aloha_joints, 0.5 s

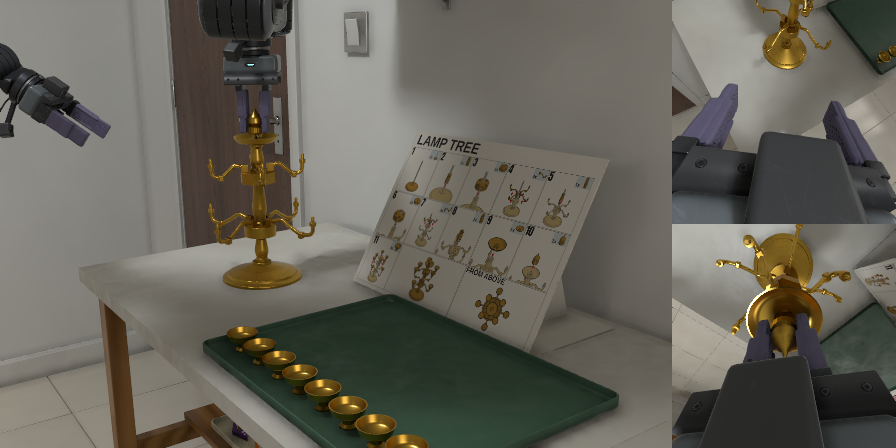R joints 1 -5 -18 93 -35 -97 36, 394 -57 286, 0 0 -100, 30 -96 0, 27. L joints 7 67 -62 98 -16 20 24, 309 238 275, 24 -77 -59, -95 -30 0, 94. Torso joints 782. Base. Camera -828 -702 450, 90 36 -25, 37 -93 -2
[0.121, 1.166, -1.078, 1.717, -0.281, 0.348, 0.414, 1.00, 0.023, -0.083, -0.315, 1.620, -0.614, -1.693, 0.628, 0.29, 0.782, 0.000, 0.000, 0.000]

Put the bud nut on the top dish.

[0.122, 1.166, -1.078, 1.717, -0.281, 0.348, 0.414, 1.00, 0.025, -0.078, -0.320, 1.613, -0.613, -1.685, 0.630, 0.01, 0.783, 0.000, 0.000, 0.000]
